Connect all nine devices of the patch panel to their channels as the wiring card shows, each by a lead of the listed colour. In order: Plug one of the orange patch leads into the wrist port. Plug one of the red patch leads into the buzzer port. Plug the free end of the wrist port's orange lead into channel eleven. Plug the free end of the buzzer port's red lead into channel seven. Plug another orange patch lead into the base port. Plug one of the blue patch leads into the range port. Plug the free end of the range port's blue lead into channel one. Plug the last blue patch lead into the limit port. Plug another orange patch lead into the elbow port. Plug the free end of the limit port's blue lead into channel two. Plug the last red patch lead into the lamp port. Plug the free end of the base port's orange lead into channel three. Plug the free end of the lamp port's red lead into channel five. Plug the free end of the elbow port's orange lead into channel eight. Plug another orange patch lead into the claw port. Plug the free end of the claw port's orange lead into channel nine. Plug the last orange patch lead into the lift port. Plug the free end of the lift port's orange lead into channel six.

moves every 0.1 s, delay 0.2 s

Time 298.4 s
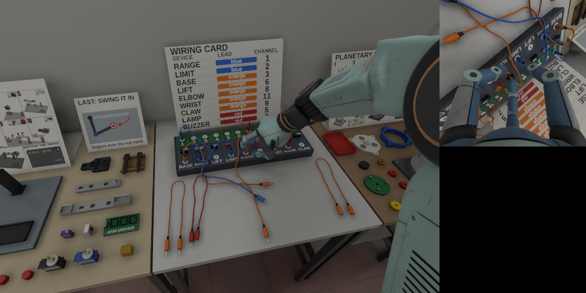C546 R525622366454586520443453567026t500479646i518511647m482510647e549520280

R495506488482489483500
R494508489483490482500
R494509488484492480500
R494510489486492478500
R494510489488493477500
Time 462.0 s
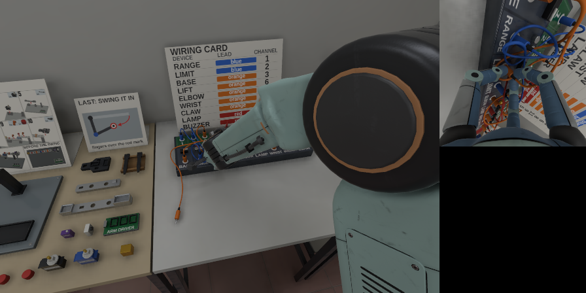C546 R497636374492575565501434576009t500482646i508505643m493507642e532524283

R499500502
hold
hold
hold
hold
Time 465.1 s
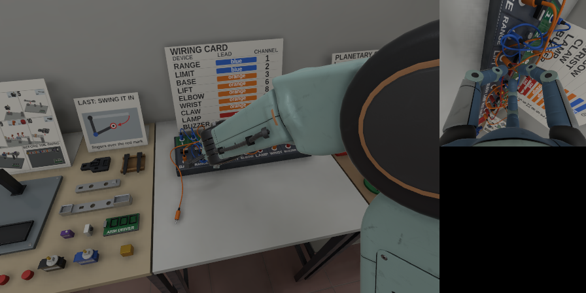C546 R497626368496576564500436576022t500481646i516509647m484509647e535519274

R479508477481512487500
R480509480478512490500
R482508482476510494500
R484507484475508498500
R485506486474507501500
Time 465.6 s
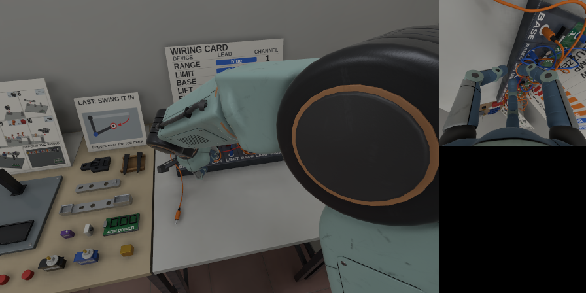C546 R488628355524589538506460591022t500481646i516509647m484509647e524524278

R487506488473507503500
R488506489473505505500
R490506490474503507500
R491505490475502508500
R491505490476502510500
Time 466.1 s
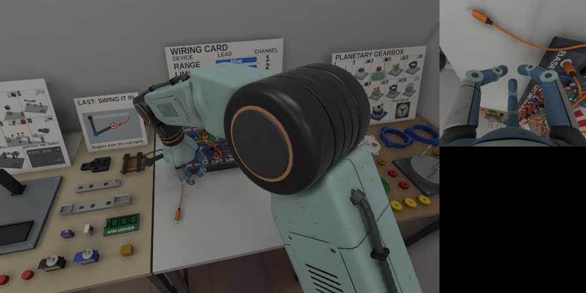C546 R479632345523597489517507598022t500481646i516509647m484509647e516535290

R491506491476501511500
R493507492477500512500
R494510492479500512500
R495512492482500510500
R496514493488500507500
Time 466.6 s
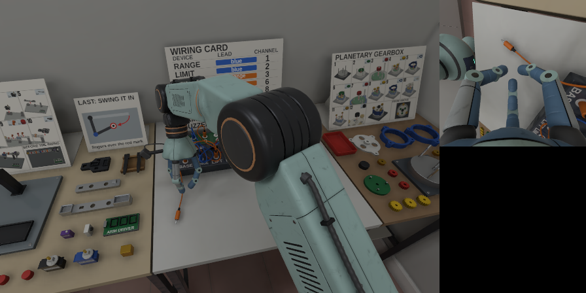C546 R474634338504585448513552585022t500481646i516509647m484509647e515549302

R498514494494500504500
R500509497497500502500
hold
hold
hold
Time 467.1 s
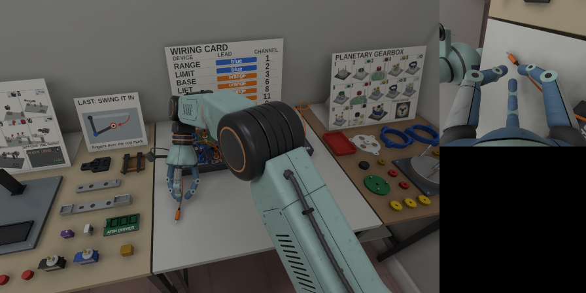C546 R471640334495573432505568573022t500481646i516509647m484509647e514557308

hold
R498503492499501500500
R496507484498502500500
R496508482497502500500
R497509483497502500500
R498510487
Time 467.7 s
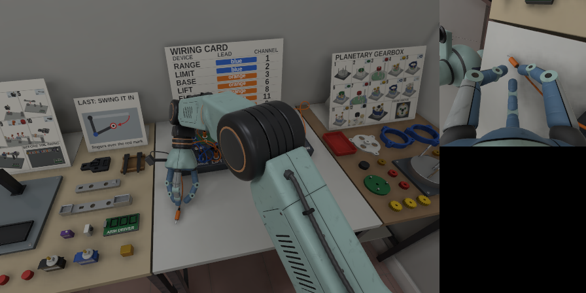C546 R471642331494572431506570572022t500481646i516509647m484509647e514556307

R498511492
R499509496
R500507499
R500505500
hold
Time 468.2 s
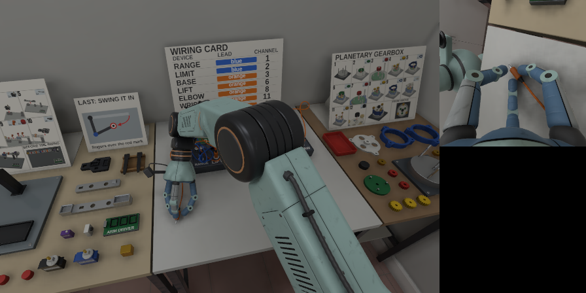C546 R469647325493570429507571570022t500481646i516509647m484509647e513556307

R500503499i500503500
Rm499504500
Ri501504501m499504501
Ri501505501m499505501
Ri491497500m509497500
Ri484493492m516493492
hold
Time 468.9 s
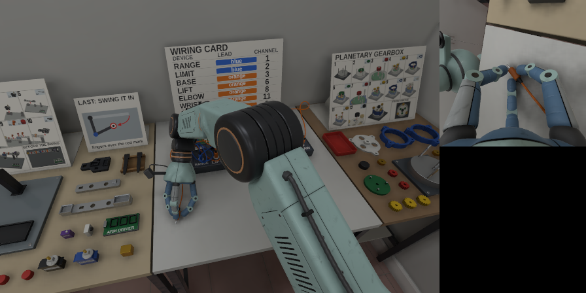C546 R469648325492570429507571570020t500481646i516507645m484507646e513556307

Ri488497493m512497493
Ri489501495m511501495
Ri489502496
Ri489501496
hold
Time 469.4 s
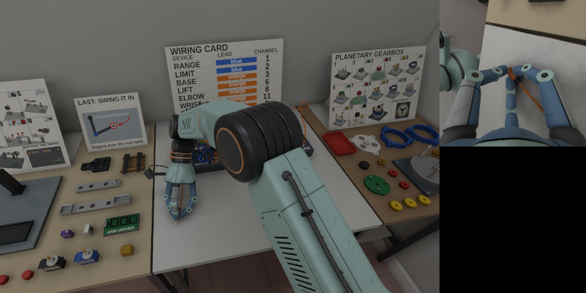C546 R469648325493570429507571570013t500481646i512502644m488502644e513556307

hold
hold
R500493501
R501485502501500500500
R504477506506501499500
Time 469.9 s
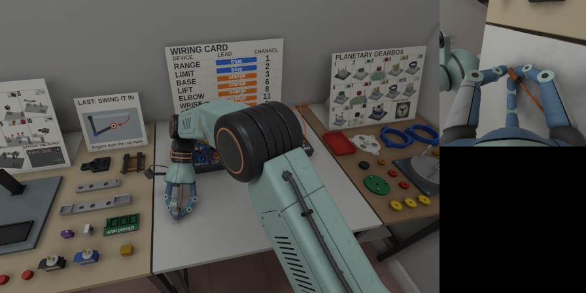C546 R469648325493570429507571570013t500482646i512504645m488504644e513556307

R508469511511501498500
R512463518517502497500
R515461524522503496500
R519462527524504495500
R520464530526504495500
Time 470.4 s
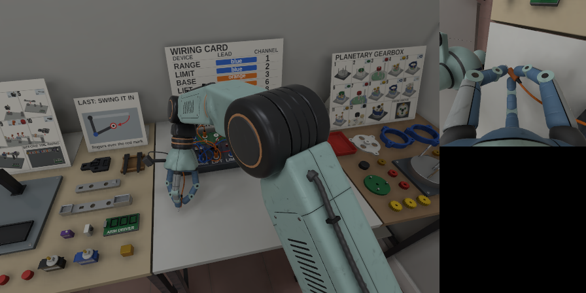C546 R473635330493581441511559580013t500482646i512504645m488504644e518544300

R520468532526504495500
R521470533526504495500
R522473535526504495500
R523477536526504495500
R524482539525504495500
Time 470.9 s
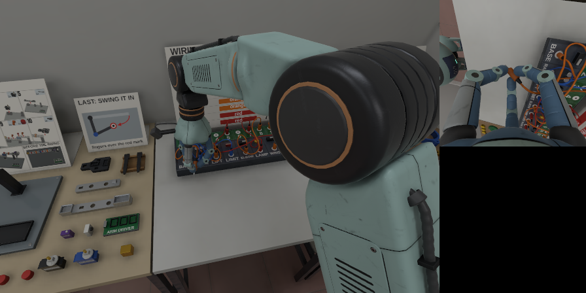C546 R484616348499599485521515597013t500482646i512504645m488504644e528527286

R525487540524504495500
R526493542523503495500
R525499542521502495500
R525506542519501495500
R525512541517500495500
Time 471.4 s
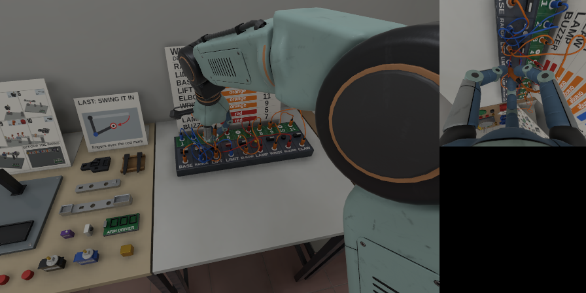C546 R498607371508595530527469591013t500482646i512504645m488504644e533522279

R525517542515499495500
R524522540513498496500
R522527536510497497500
R519531531508497498500
R514533523506498498500
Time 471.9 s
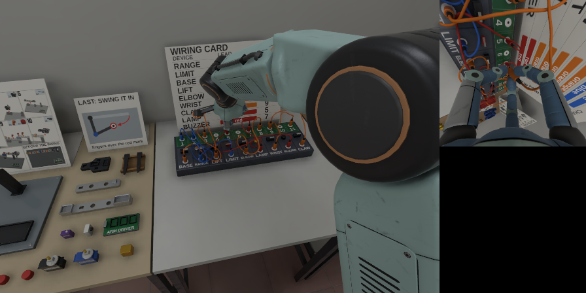C546 R512613394515581556523442578013t500482646i512504645m488504644e534525286

R509534515
R504529507
R501521502501499500500
R501511500
R501504499
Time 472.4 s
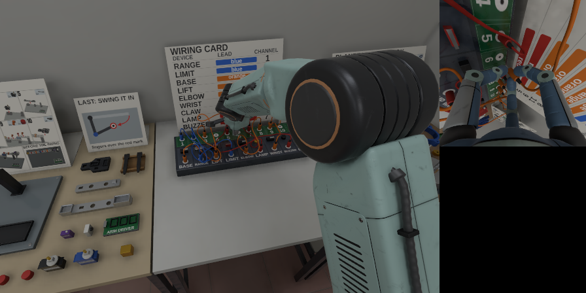C546 R519629405515576563519436574013t500482646i512504645m488504644e533534296

hold
hold
hold
R499503500501500500500
R499506500502500501500
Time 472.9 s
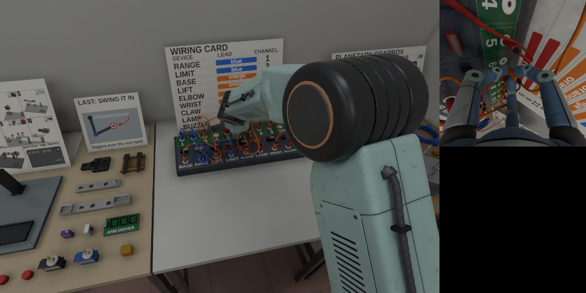C546 R519632405515576563518435574013t500482646i512504645m488504644e533535297

R499506500
R500504500
R500503500
R500503500
R500503500
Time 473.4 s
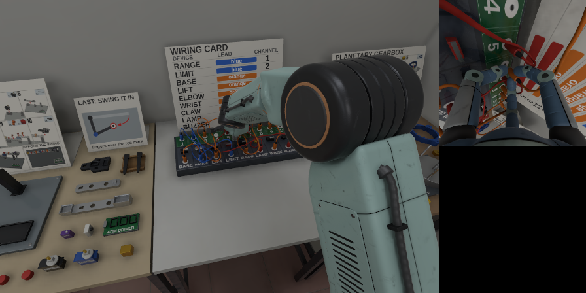C546 R518634405514575565519434573013t500482646i512504645m488504644e532535298

R500504500
hold
hold
hold
R501504500499500501500
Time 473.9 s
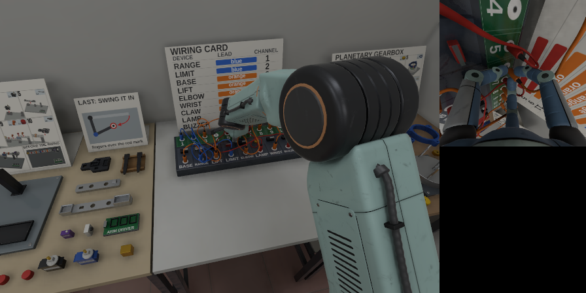C546 R518636405514575565519434573013t500482646i512504645m488505645e532536298

R501506501499500502500
R501507501499500502500
R500507500
R500505500
R500505500
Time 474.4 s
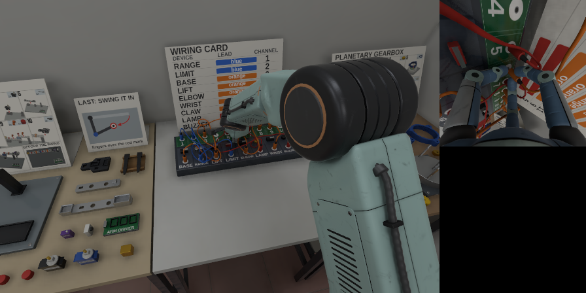C546 R519637405512576564521435573013t500482646i512505645m488506645e533536299

hold
Rt500498501
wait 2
R500503500t500496501i507506502m493505502
R500501501t500495501i509506502m492506502
R500495502t500494501i509507502m491506502
R501489502t500494502i507505502m495503502
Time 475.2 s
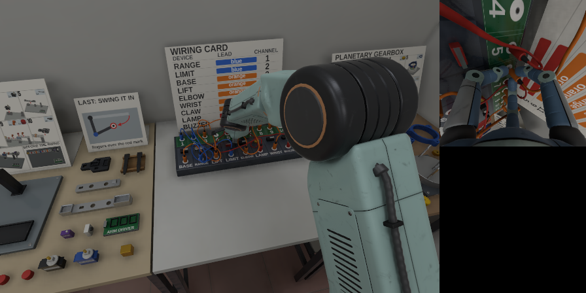C546 R518637405512576564521435573016t500483646i514507645m486508645e533536299

R500490502t500498501i504503501m498501501
R500494501t500503499i497498499m503498499
Rt500508497i490494496m509495496
R500499500t500511496i486491494m513493494
Rt500499501i500499501m500500501
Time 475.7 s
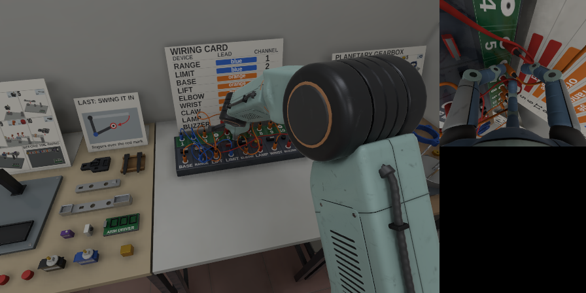C546 R519634406512576564521435573028t500479647i520512647m481511647e533535298

Ri504502502
Rt500493502i507504503m492504503
Rt500497501m496502501
Rm499501500
hold
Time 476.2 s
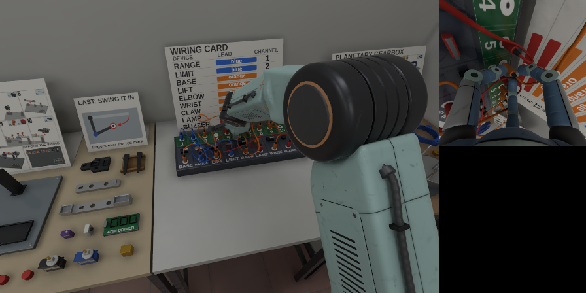C546 R519633406512576564521435573024t500479647i517510646m483510647e533535298

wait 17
Rt500504500i492496501m508495501
Ri483491491m517490491
Ri483491491m517490491
Ri484490490m517490490
Rt500502499i484492489m516492489
Rt500504498i484493489m516493489
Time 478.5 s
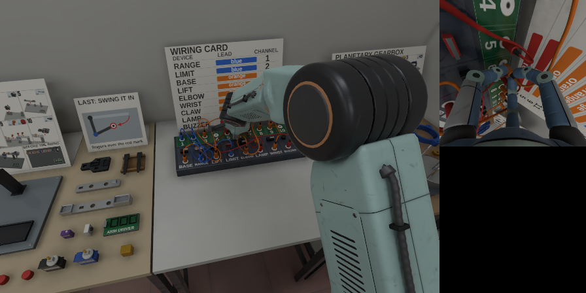C546 R519633406512576564521435573009t500481647i509504643m491504643e533535298

Rt500506496
Rt500508496
Rt500510495
Rt500512496
hold
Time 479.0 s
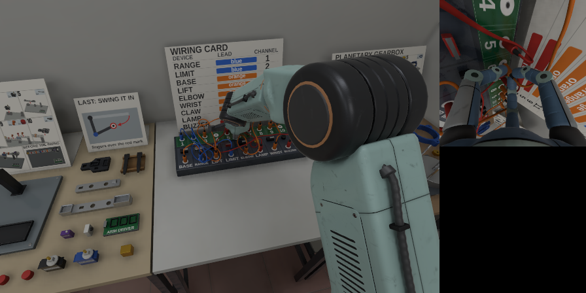C546 R519633406512576564521435573008t500481646i508502643m492503643e533535298

hold
Rt500501500
Rt500501500
Rt500502499
R500502501t500505498
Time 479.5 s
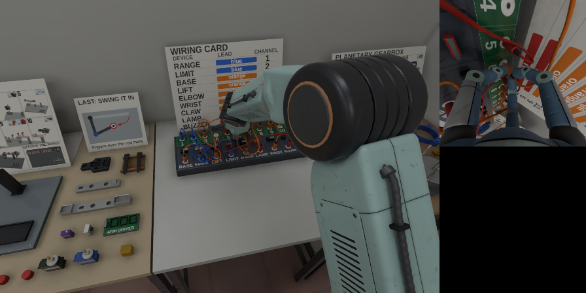C546 R519633406512576564521435573008t500481647i508503643m492503643e533535298

R500504503t500507498
R500507504t500508498
R501511504
R501513503
R501513503t500501500
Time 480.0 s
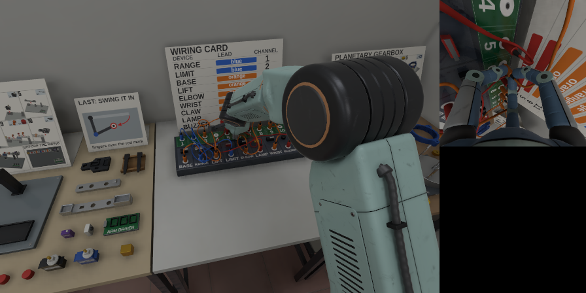C546 R519634407512576564521435573008t500482647i508504643m492504643e533536299

R501511504t500499500
hold
R501506503
R500502501t500502500
R500501501t500504501
R500501501
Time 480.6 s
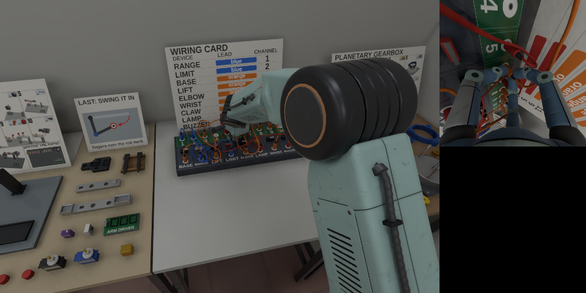C546 R519636407512576564521435573009t500482646i508504643m492505643e533536299

hold
Rt500502499
Rt500503497
Rt500504496
Rt500506496
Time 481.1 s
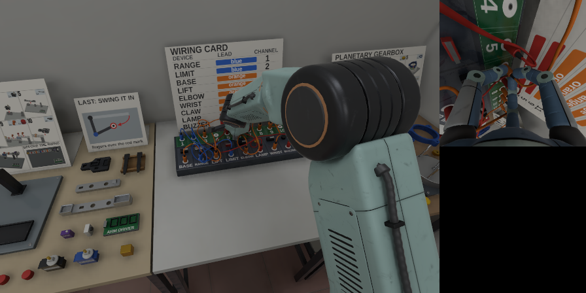C546 R519635406512576563521436574009t500481648i508504643m492504643e533536299

Rt500498500i512509504m488508504
Ri514510505m486510505
Rt500497501i516511505m484511505
Ri512508504m492505503
R500498499i507505502m500499500
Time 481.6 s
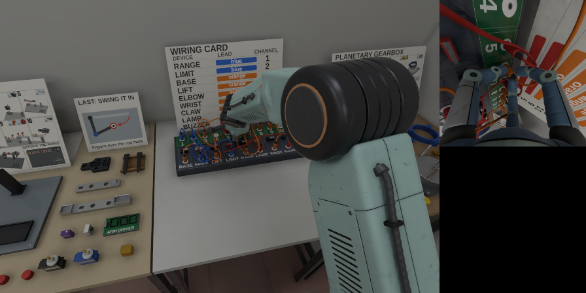C546 R519635406512576564521435573024t500480646i517510646m483510646e533536299

R500493497
R499486494t500501500i499499499m503498499
R498480490t500506498i490494496m507496497
R497475486t500510496i484490493m512494494
R497471481t500501500i497498499m502499500
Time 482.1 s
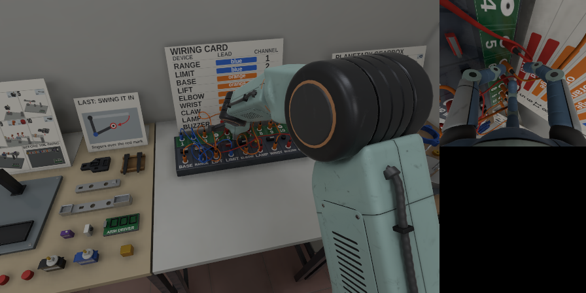C546 R518631404512576564521435573032t500478647i524515648m481511647e533534297

R498470476499498498500t500496502i501500502m496502502
R499474473499494494500
R501481473499489491500t500497501
R504487472498485487500
R505492471498483485500
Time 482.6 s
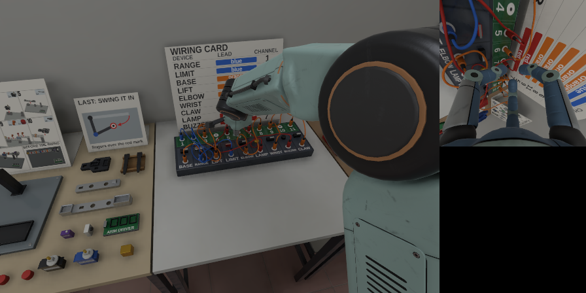C546 R517616393512575564512434574025t500480647i518511647m483510646e536524284

R505495471499481484500
R505496472499481484500
R506496471498480483500
R506496471498481484500
R506496471499481484500
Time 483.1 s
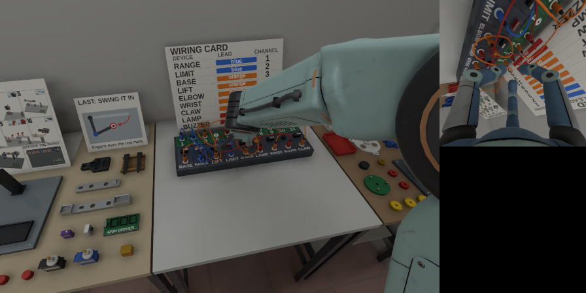C546 R520612377511573567467439572026t500479647i518511647m482510647e541516270

R506496471500480484500
R506496470500480484500
R506496472500482485500
R505497477500485487500
R503498485500489491500
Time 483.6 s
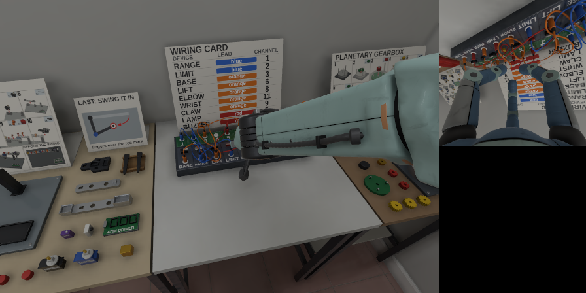C546 R523609360507571570426456552026t500479647i518511647m482510647e547511256

R501500494
hold
R500500500
hold
hold
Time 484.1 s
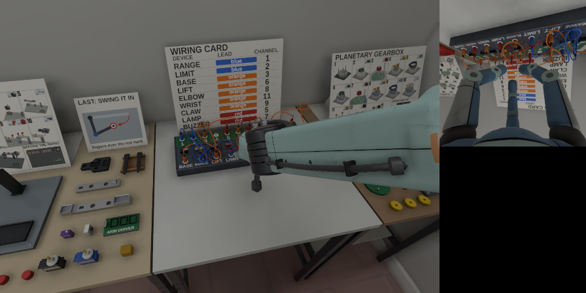C546 R524609355505570571416465541026t500479647i518511647m482510647e550509249

hold
R500497497t500488500i510506500m490506500
R500494494t500477500i520512500m480512500
R500493493t500467500i529517500m471517500
R499493493
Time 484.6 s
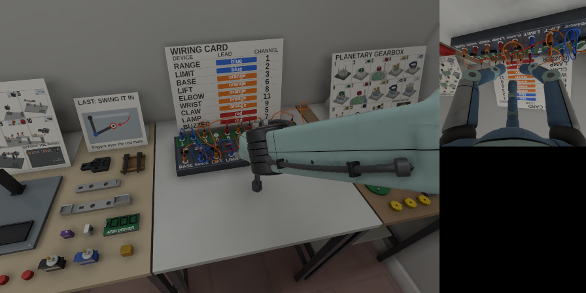C546 R524608354506570571416465542036t500474647i522513647m478513647e550509248

R499493493i514508499
R500493493
R500494493
R500493492
R499493492
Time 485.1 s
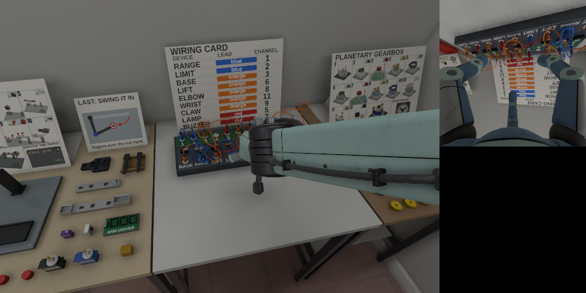C546 R523604350506570571416465542095t500445647i548528647m452528647e553509243

R499494493
R500496497
hold
hold
hold
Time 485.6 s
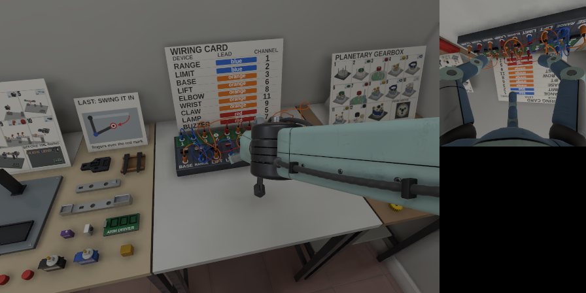C546 R523601347506570571416465542095t500444647i548528647m452528647e556509239

hold
hold
hold
hold
hold
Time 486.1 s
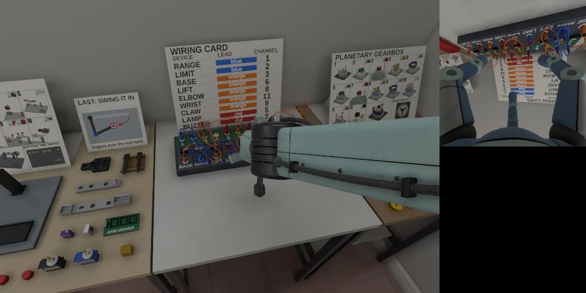C546 R523601347506570571416465542095t500444647i548528647m452528647e556509239

hold
hold
hold
hold
hold
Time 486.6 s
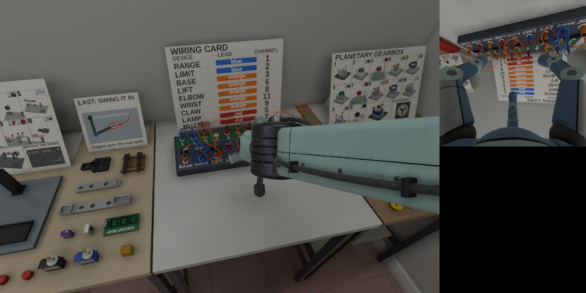C546 R523601347506570571416465542095t500444647i548528647m452528647e556509239

done
